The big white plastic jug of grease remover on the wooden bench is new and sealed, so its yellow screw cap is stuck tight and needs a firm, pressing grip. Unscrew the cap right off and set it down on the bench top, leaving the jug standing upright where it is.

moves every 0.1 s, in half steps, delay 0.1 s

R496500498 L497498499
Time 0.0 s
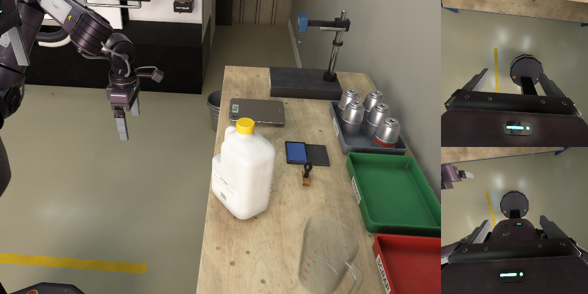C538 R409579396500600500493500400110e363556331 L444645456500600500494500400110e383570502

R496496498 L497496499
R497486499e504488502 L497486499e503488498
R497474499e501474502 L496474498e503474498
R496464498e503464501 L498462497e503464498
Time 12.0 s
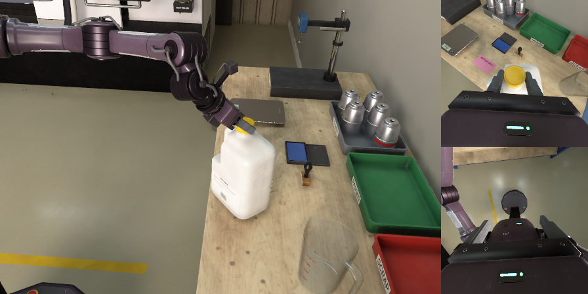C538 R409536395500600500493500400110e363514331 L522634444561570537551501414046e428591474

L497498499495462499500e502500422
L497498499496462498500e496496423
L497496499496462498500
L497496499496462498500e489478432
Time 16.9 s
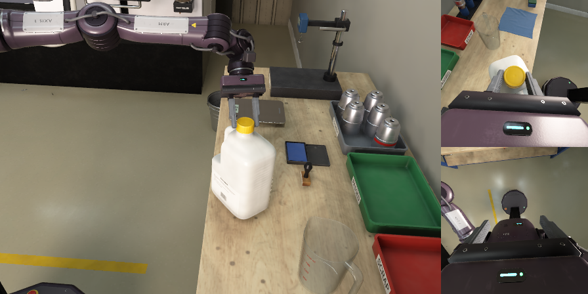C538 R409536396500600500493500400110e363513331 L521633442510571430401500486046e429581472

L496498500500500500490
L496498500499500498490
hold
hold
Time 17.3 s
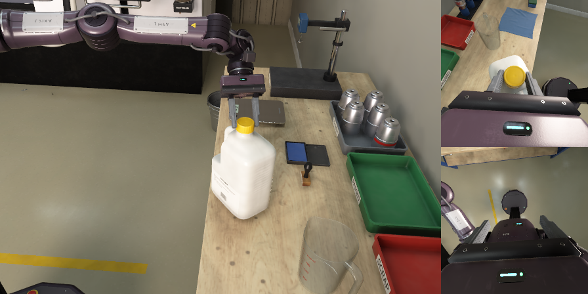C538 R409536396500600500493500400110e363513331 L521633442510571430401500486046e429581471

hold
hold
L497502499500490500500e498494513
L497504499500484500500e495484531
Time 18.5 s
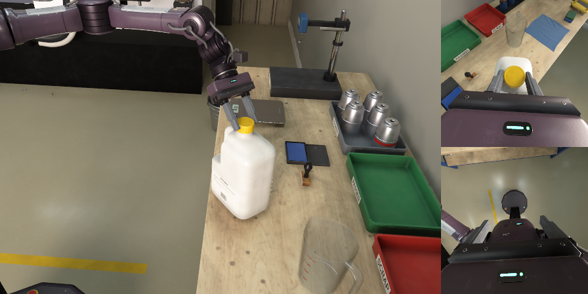C538 R409536396500600500493500400110e363513331 L522633442542570443419500441046e419584500

L497502499500446500500
L497502499500444500500
L496502500499444498500
L496502500500446500500
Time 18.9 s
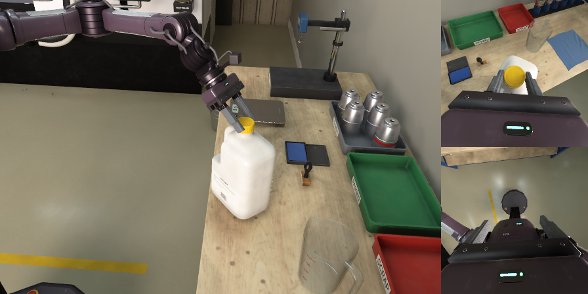C538 R409536396500600500493500400110e363513331 L522633443564570468456500410046e415588506

L496502500500446500500
L496500500499446498500
L496500500500446500500e531496446
L496500500500444500500
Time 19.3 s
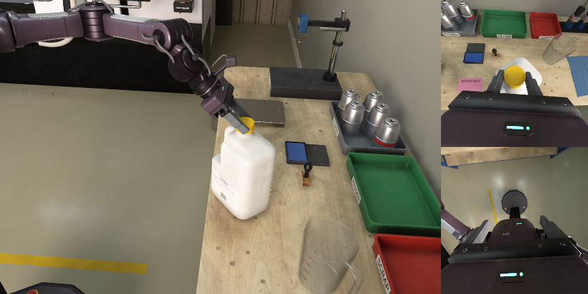C538 R409536396500600500493500400110e363513331 L522633444571570496495500400046e420588498

L496498500499444498500
L496498500500446500500
L496498500500446500500
L496498500499446498500
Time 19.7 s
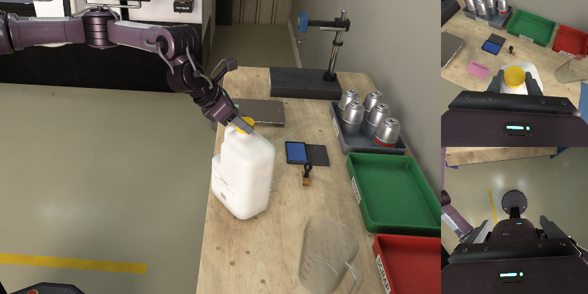C538 R409536396500600500493500400110e363513331 L522633444566570526537500407046e427588479

L496496500499446498500
L496494500499448498500
L497494499499452498500
L496494498499456498500e483476379
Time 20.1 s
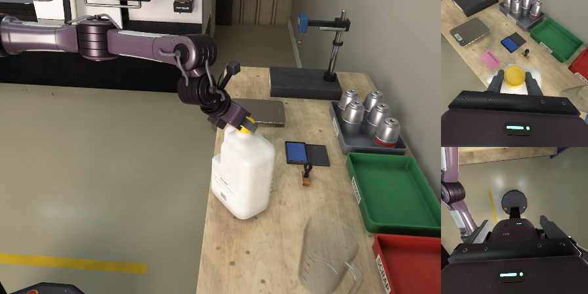C538 R409536395500600500493500400110e363513331 L522633445550571550571499429046e429584454

L496494498499460498500e478478399
L495498499499466498500e483486438
R498500501 L493500500500472500500e493502476
L492500498500480500500
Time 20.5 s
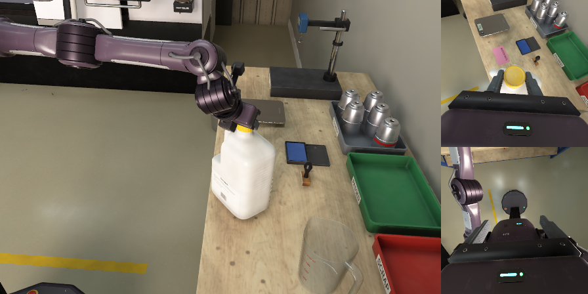C538 R409536395500600500493500400110e363513331 L522632445536571561587499450046e426580440

L492496498500488500500
L493488500e503508510
L493484500e508510516
L495484499e504508511
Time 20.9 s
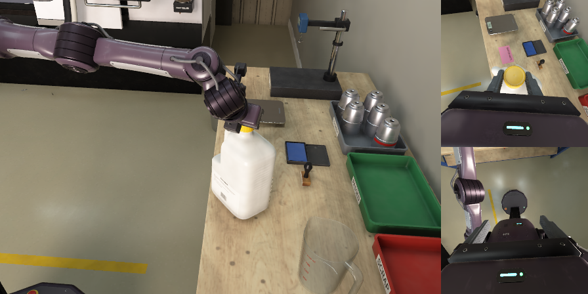C538 R409536396500600500493500400110e363513331 L522632445529570565592500460046e426581439

L495488499e501506506
hold
hold
L493496497500502500500
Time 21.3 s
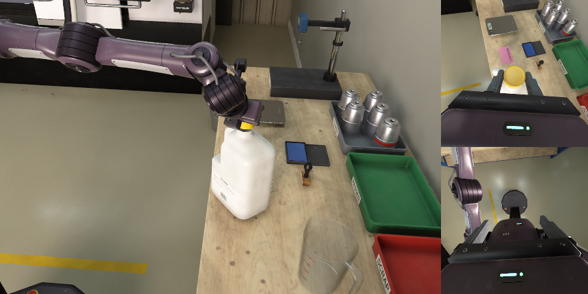C538 R409536396500600500493500400110e363513331 L522630445529570565592499460046e427582441

L490484487500512500500e505508516
L486472473500524500500e507514526
L482472450500530500500e505518516
L475484428500532500500
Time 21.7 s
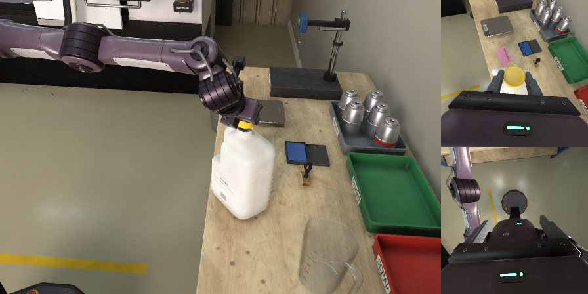C538 R410536396500600500493500400110e363513331 L521627442535570562587499451046e427583444

L471504410500534500500e499540494
L473526404501536502500e495558496
L476546410501536502500e491566501
L481562418500534500500e492560507
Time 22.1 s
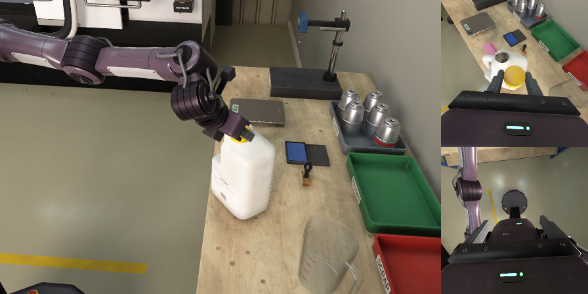C538 R409536395500600500493500400110e363513331 L517628423550570551572500431046e427592444

L484576430500534500500e495548515
R497498502 L486586443500536500500e496536524
L490594457497536499500e497532534
L491600466498536501500e500528539
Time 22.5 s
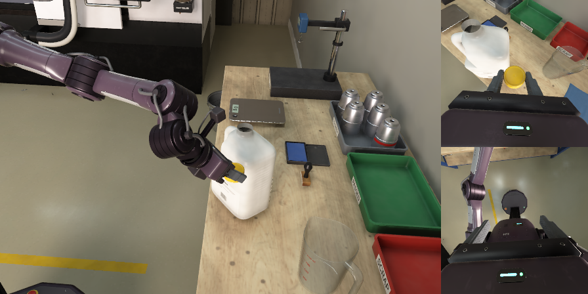C538 R409536395500600500493500400110e363513331 L514647405562570535548500412046e425606449

L493604476500536500500e499522540
L497604483500536500500
L499604491498536501500
L500604496497534499500
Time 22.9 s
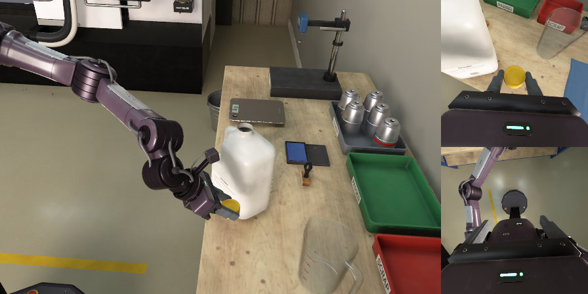C538 R409536395500600500493500400110e363513331 L513667400569570519526501404046e425610456

L500594500499530498500
L501580502500524500500
L501562502500512500500e493512488
L501544502e494510478
